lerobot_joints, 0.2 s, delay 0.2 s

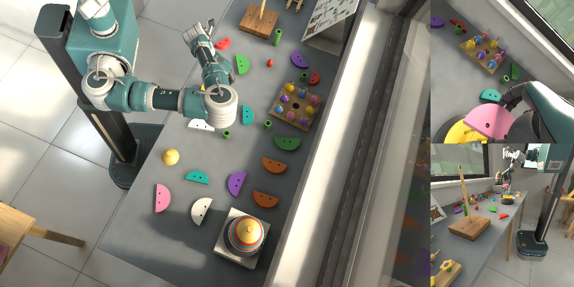R joints 94 10 -103 121 62 -102 132, 402 69 975, -4 -1 -100, 94 -35 -4, 48, tips 16 16 125, 24 78 126, 6 78 125, -10 42 56, -22 41 51. Torso joints 727. Base. Camera 384 -652 2061, 1 38 -93, 100 6 4
{"j1.pos": 94.0, "j2.pos": 9.8, "j3.pos": -103.1, "j4.pos": 121.2, "j5.pos": 61.6, "j6.pos": -102.0, "j7.pos": 131.6, "grip.pos": 50, "thumb_x.pos": 15.9, "thumb_y.pos": 15.6, "thumb_z.pos": 124.6, "index_x.pos": 24.0, "index_y.pos": 78.2, "index_z.pos": 125.8, "middle_x.pos": 5.7, "middle_y.pos": 78.0, "middle_z.pos": 125.4, "ring_x.pos": -10.4, "ring_y.pos": 42.4, "ring_z.pos": 56.1, "little_x.pos": -21.7, "little_y.pos": 41.4, "little_z.pos": 50.9, "t1.pos": 726.8, "forward.pos": 0.0, "left.pos": 0.0, "turn_left.pos": 0.0}

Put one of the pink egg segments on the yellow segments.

{"j1.pos": 93.3, "j2.pos": 9.1, "j3.pos": -104.4, "j4.pos": 121.4, "j5.pos": 59.8, "j6.pos": -102.5, "j7.pos": 132.8, "grip.pos": 34, "thumb_x.pos": 16.5, "thumb_y.pos": 27.1, "thumb_z.pos": 123.2, "index_x.pos": 22.8, "index_y.pos": 71.4, "index_z.pos": 124.5, "middle_x.pos": 5.4, "middle_y.pos": 72.0, "middle_z.pos": 124.3, "ring_x.pos": -10.6, "ring_y.pos": 42.6, "ring_z.pos": 55.8, "little_x.pos": -21.3, "little_y.pos": 41.4, "little_z.pos": 50.8, "t1.pos": 726.8, "forward.pos": 0.0, "left.pos": 0.0, "turn_left.pos": 0.0}
